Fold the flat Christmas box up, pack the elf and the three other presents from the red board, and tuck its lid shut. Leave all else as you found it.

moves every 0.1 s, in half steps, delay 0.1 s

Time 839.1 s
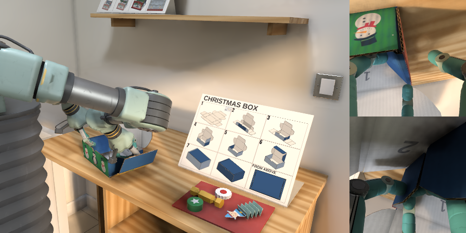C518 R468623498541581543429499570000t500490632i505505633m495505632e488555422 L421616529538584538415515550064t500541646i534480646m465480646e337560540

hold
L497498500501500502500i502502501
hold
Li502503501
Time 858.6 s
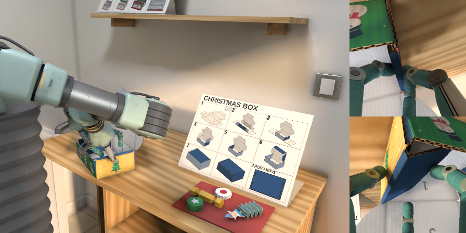C518 R448616492526584547458466584070t500458647i537522647m463522646e488558419 L419618532530584545414503551009t500497643i513480642m489498638e340561539

R504510505477502480500t500501500 Lt492473475
R505510504473486488500t500504499i495497499m504497499 Lt492473475
R506512501471480492500t500510498i488493497m512493497 Lt492473475
R507512500470478493500t500516496i481489494m519489494 Lt492473475
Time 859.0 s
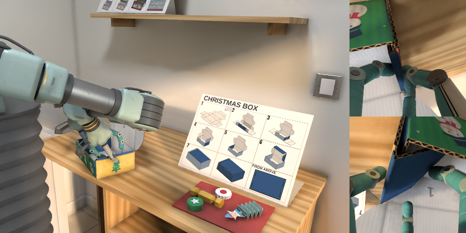C518 R449618493536586535456483588064t500459646i534520646m465520646e483557430 L419618532530584545414503551009t500497643i513480642m489498638e340561539

R507512502468478491500t500512497i487491496m513493496 Lt492473475
R506512501475482494500t500516495i483489493m516491493 Lt492473475
R504512499t500510497i492494497m507496498 Lt492473475
R504512495494494499500t500519492i484489491m515491492 Lt492473475
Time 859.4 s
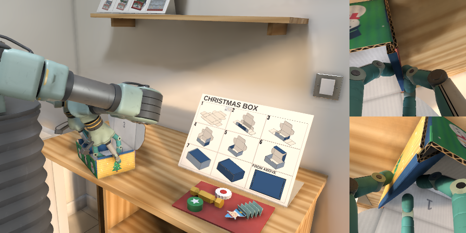C518 R450621492536590525445499584028t500470644i515511640m485509640e481554434 L419618532530584545414503551009t500497643i513480642m489498638e340561539

R502512493t500518493 Lt492473475i494539486
R504514492t500519492i487490491m512493492 Lt492473475
R502518493t500518492i493492495m509493494 Lt492473475
R503522490t500527488i486487491m518488488 Lt492473475
